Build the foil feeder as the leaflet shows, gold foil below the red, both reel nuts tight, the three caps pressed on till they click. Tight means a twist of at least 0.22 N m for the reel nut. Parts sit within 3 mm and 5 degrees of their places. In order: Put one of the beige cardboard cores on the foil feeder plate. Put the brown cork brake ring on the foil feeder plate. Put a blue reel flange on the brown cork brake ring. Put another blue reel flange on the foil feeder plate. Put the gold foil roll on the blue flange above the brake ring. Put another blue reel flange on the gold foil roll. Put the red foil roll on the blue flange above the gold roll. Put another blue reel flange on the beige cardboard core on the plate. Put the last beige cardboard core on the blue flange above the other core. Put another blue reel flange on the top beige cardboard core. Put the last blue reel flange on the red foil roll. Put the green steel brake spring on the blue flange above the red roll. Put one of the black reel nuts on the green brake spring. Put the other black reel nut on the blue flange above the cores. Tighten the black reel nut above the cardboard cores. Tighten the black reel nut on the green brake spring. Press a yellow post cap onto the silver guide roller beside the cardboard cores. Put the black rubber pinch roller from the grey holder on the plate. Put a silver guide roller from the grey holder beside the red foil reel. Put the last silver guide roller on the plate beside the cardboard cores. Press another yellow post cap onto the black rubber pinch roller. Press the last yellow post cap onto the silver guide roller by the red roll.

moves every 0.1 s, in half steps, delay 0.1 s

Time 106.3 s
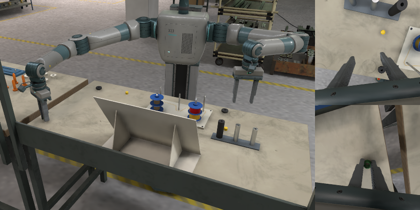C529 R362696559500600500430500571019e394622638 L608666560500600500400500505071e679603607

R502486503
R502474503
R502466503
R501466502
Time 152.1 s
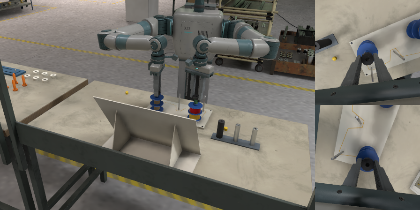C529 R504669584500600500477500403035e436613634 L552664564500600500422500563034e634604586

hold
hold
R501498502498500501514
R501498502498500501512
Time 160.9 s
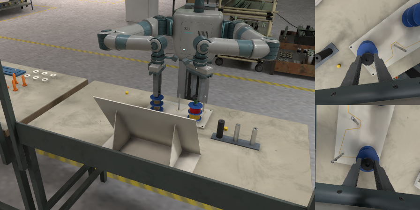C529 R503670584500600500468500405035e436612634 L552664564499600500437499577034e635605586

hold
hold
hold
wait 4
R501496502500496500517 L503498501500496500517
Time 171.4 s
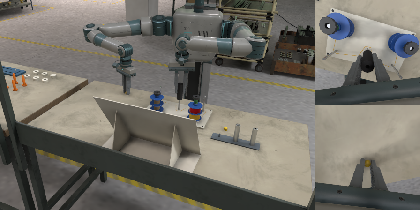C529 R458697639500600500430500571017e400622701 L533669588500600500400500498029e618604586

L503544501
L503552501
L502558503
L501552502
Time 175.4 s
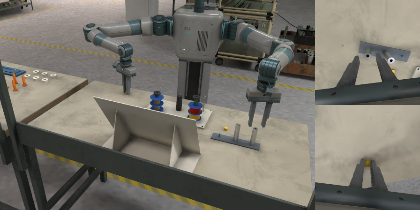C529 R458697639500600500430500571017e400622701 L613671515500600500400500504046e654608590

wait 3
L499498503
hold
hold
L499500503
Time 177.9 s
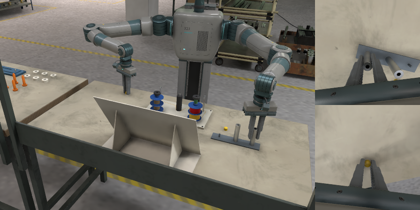C529 R458697639500600500430500571017e400622701 L612687515501600500400501499021e653616589

L500446504
L498430508
L492424517
L479432539
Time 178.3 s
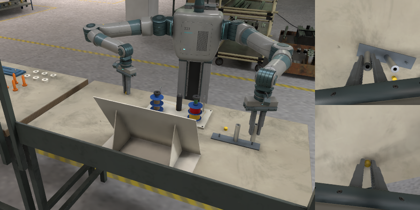C529 R458697639500600500430500571017e400622701 L612680515500600500400500499021e654612590

L462442561
L446456585
L438462601
L431468610e522480510
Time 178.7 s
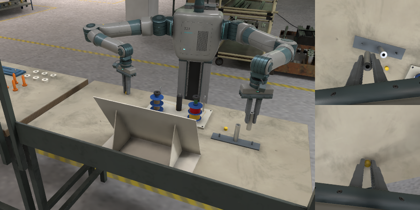C529 R458697639500600500430500571017e400622701 L606669523500600499400500499021e659608591

L429470614e513482506
L427470615
L427470615
L428470617
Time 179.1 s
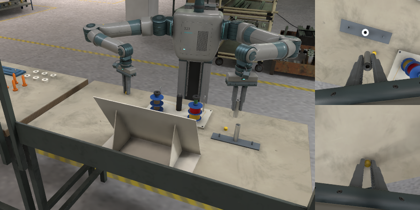C529 R458697639500600500430500571017e400622701 L594664542500600499400500499021e663604593

L428470617
L427470615
L427470615
L428470612
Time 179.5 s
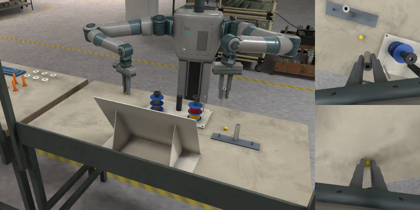C529 R458697639500600500430500571017e400622701 L582659561500600499400500499021e661602592

L431474610
L441490595e455486488
L453504576e460494489
L471516548e474502492
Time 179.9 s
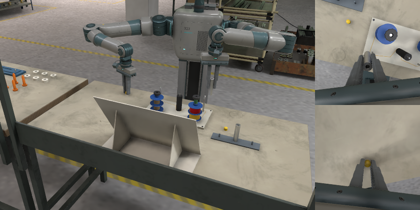C529 R458697639500600500430500571017e400622701 L570655579500600499400500499021e654599590

L486518527
L496514512
hold
hold
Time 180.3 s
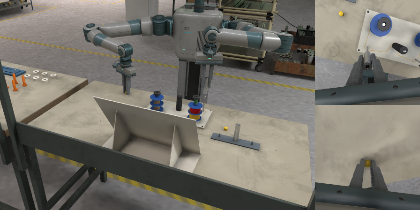C529 R458697639500600500430500571017e400622701 L566658586500600500400500499021e650599589

hold
L503500501
L503504501
L503512501
L504520502
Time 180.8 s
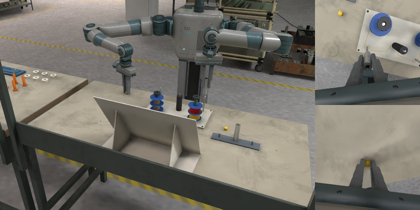C529 R458697639500600500430500571017e400622701 L566659586500600500400500499021e650599589

L504528502
L504534502
L501536502
L501536502
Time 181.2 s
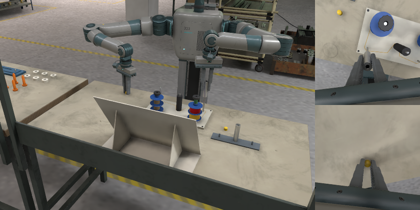C529 R458697639500600500430500571017e400622701 L566663586500600500400500499021e651602589

L501536502
L502536503
L502538503
L501544502
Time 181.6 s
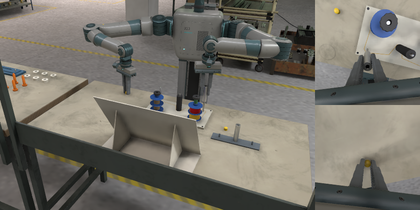C529 R458697639500600500430500571017e400622701 L566670586500600500400500499021e651606589

L501554502
L501560502
L502554503
L501542502
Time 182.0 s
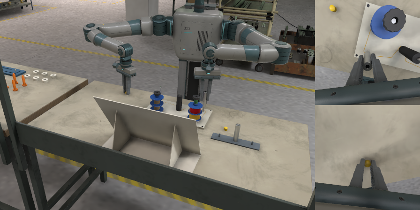C529 R458697639500600500430500571017e400622701 L566679586500600500400500499021e651612589

L501528502
L501516502
hold
L501502502500498500517
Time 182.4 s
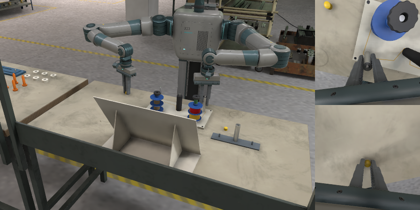C529 R458697639500600500430500571017e400622701 L566685586500600500400500499021e651616589

L502500503500494500500
L504496502500488500500
L503488501
L503474501500494500500
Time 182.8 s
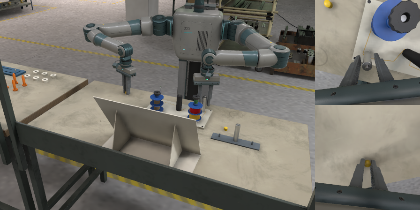C529 R458697639500600500430500571017e400622701 L566685586500600500400500496038e651616589

L503446501
L503420498e500450500
L509406485e505444501
L518412468500502500500e512448504
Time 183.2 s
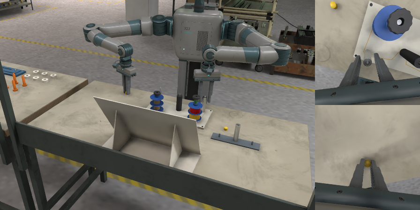C529 R458697639500600500430500571017e400622701 L566678585500600500400500493038e651612589

L532438438
L543466413500504500500
L552486393500506500500
L557496383500506500500
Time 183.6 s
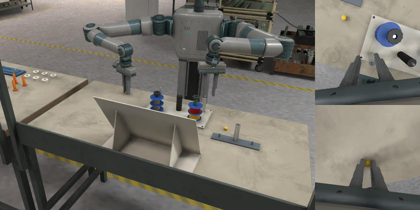C529 R458697639500600500430500571017e400621701 L570666576500600500400500495038e654605590

L559502382500506500500
L560502379497506499508
L560502379497506499500
L560502379497506499500
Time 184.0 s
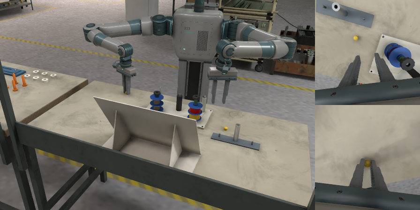C529 R458697639500600500430500571017e400621701 L579666556500600501400500498046e657606591

L560504379497506499500
L557506383497506499500
L553512395497506499500
L544518412497506499500
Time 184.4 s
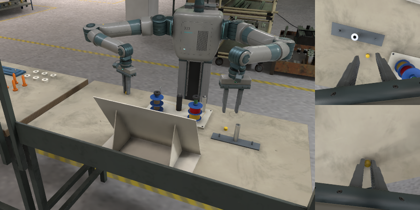C529 R458697639500600500430500571017e400621701 L589667535500600501400500502046e654606590

L530520442
L517518466
L508512486
hold
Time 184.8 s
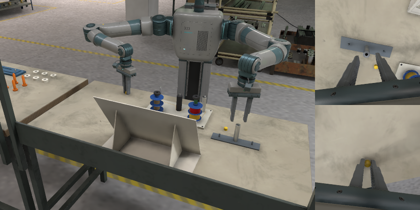C529 R458697639500600500430500571017e400621701 L595670523500600501400500504046e649608588

hold
hold
L502502503
L502508503
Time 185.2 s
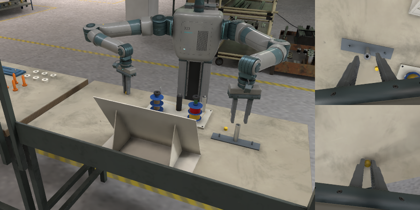C529 R458697639500600500430500571017e400621701 L595671522500600500400500505046e649608588

L503524501
L503540501
L503558501
L501566502
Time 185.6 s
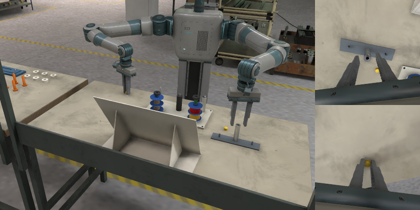C529 R458697639500600500430500571017e400621701 L595676522500600500400500504046e649610588

L502560503
L502548503
L502530503
L503516501498498501468
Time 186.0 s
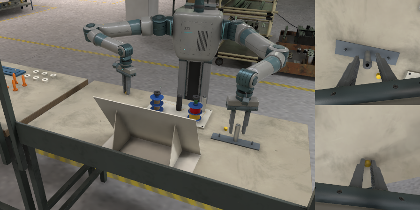C529 R458697639500600500430500571017e400621701 L595686522500600500400500505046e649615588

L501506502498494501500
L501502502500488500500
hold
L501500502500494500500
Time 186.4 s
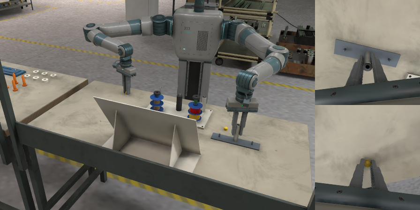C529 R458697639500600500430500571017e400621701 L595687522500600500400500500021e649616588

hold
L502498503500500500490
L504494502500500500500
L502486503
L501466502
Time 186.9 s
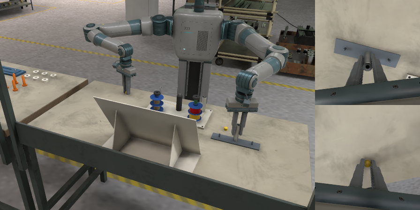C529 R458697639500600500430500571017e400621701 L595687522500600500400500499021e649616588

L501446502
L499430505
L493422511
L475422527
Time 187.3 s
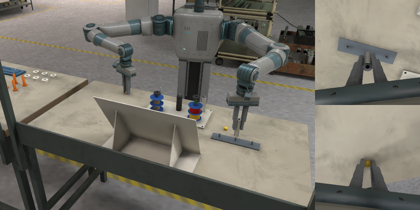C529 R458697639500600500430500571017e400621701 L595678522500600500400500499021e649613588

L457424545
L441430564e490460499
L429432576
L422434583
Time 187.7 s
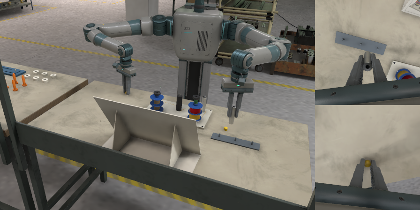C529 R458697639500600500430500571017e400621701 L587666530501600499400501499021e649606588

L418432585
L417432586
L419434587
L419436587
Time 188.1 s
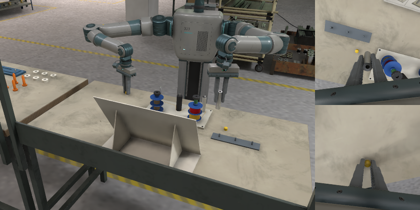C529 R458697639500600500430500571017e400622701 L573654544501600499400501499021e646599588

L419438587
L416452589
L414468590
L411490592
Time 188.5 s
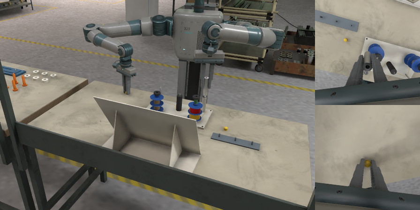C529 R458697639500600500430500571017e400622701 L558645559501600499400501499021e638593588

L410504595
L409512596
L409516596
L409518596e418498501
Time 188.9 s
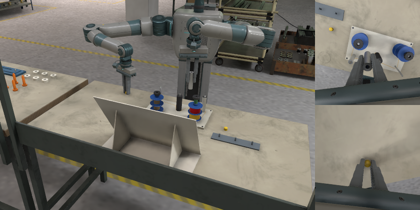C529 R458697639500600500430500571017e400622701 L542646575501600500400501499021e627592587

L410518598
L410518598
L409518596
L410518595
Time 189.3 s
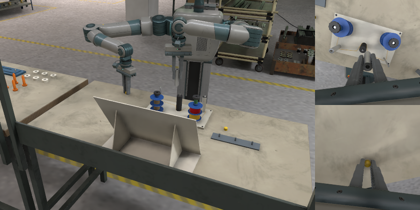C529 R458697639500600500430500571017e400622701 L526649591501600500400501499021e613592588

L413520591
L426528578
L443536563
L464536541
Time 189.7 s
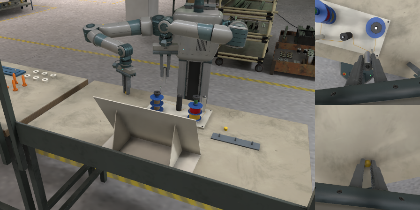C529 R458697639500600500430500571017e400622700 L512654605501600500400501499021e596593590

L483528522
L496516509
hold
hold
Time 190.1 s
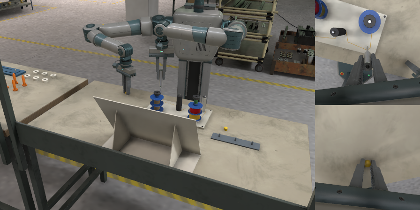C529 R458697639500600500430500571017e400622700 L508659609500600500400500499021e591596591

hold
L501500502
L502502503
L502512503
L504520502
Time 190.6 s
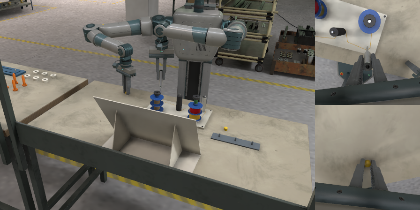C529 R458697639500600500430500571017e400622700 L508659609500600500400500499021e591596591

L504530502
L503532501
L501534502
L501534502
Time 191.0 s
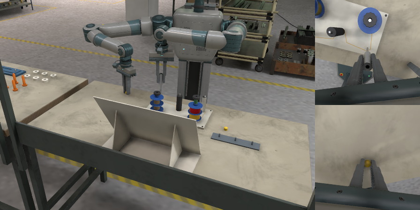C529 R458697639500600500430500571017e400622700 L508665609500600500400500499021e591599591

L504536502
L504536502
L503538501
L501544502
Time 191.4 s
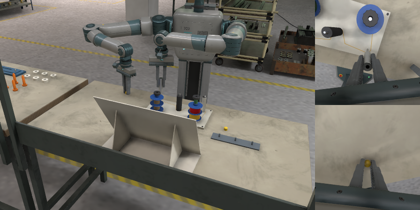C529 R458697639500600500430500571017e400622700 L508671609500600500400500499021e591603590

L502552503
L502558503
L501554502
L501542502
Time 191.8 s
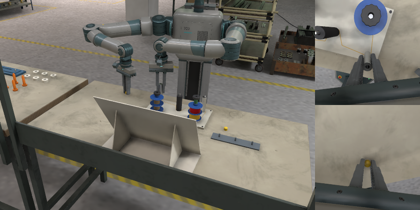C529 R458697639500600500430500571017e400622700 L508680609500600500400500499021e591608590

L501526502
L501514502
hold
L503502501498498501517
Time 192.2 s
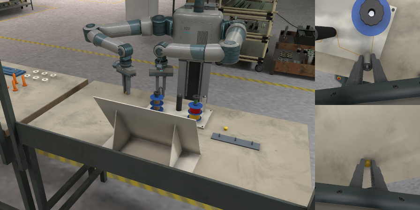C529 R458697639500600500430500571017e400622700 L508685609500600500400500499021e591612590

L503498501498494501500
L504496502500488500500
R503490501 L504486502
R507480500 L503474501
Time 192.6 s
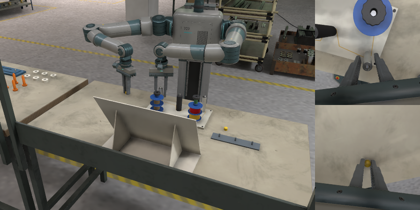C529 R458697639500600500430500571017e400622701 L508685610500600500400500495038e591612590

R519460493 L503444501
R534446484 L503416501
R558438469 L511396495
R579436456 L524394485
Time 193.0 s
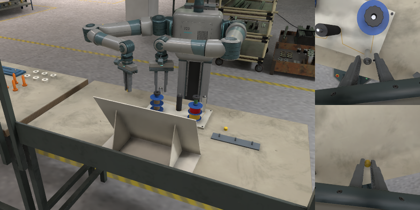C529 R461690637500600500430500572017e400621698 L508675609500600500400500493038e591608590

R594438447 L549414465
R601440443 L574438445500502500500
R603440442e552488367 L595460430500504500500
R604440444e561478369 L606470424500504500500
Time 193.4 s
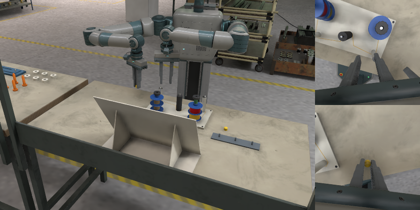C529 R476680628500600500430500571017e406621678 L517662602500600500400500494038e599599589

R602440445 L607474423500504500500e608492488
R600442446 L608476420499504498500e604492493
R600444446 L608474420499506498500e604490497
R597450448 L610478419499506498504
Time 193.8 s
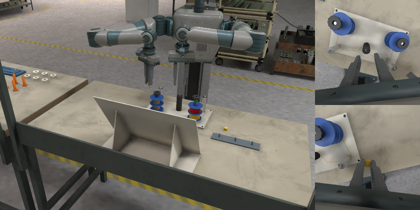C529 R494670618500600501430500571017e417616656 L535657588500600500400500496038e618597586

R582468454 L610478419
R565488465 L610478419500504500500
R540506480 L606484421
R521512492 L603494423500504500500
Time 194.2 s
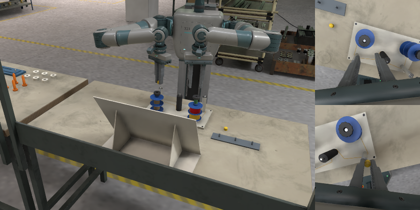C529 R507666610500600501430499572017e428613641 L553654574500600500400500499042e635596587

L597522429499504498500
R503504501 L590548433499504498500
L585574439
L579588442499502498500
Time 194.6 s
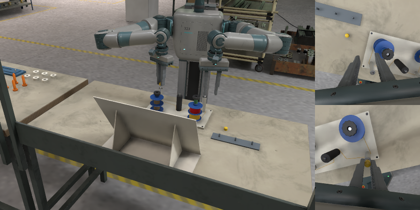C529 R508667609500600500430500571017e430614639 L570658561500600500400500502042e648600589

L578596443499502498500
L574596445499504498500e540550511
L567592449e532548511
L558586460e524544509
